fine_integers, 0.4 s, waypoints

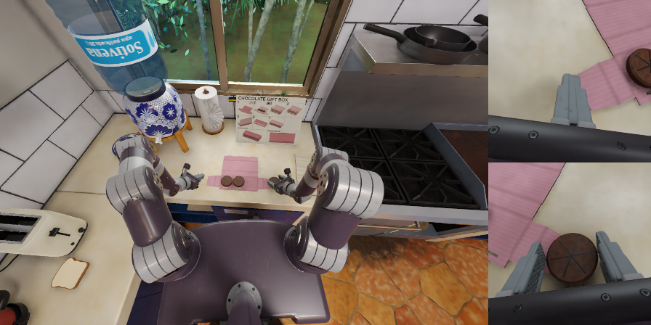R 428 -194 43, 68 32 -66, 44 -90 1, 65. L 470 221 41, 61 -43 -67, -58 -81 0, 0. Base. Camera 13 -3 864, 55 -2 -83, -4 -100 0
42826,-19401,4277,-26415,-6133,-11934,6533,46981,22083,4112,25390,-8122,11302,0,0,0,0

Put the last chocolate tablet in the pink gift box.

43342,-11876,4776,-24704,-9274,-11099,5567,46998,22117,4091,25386,-8120,11301,0,-4,-11,-1
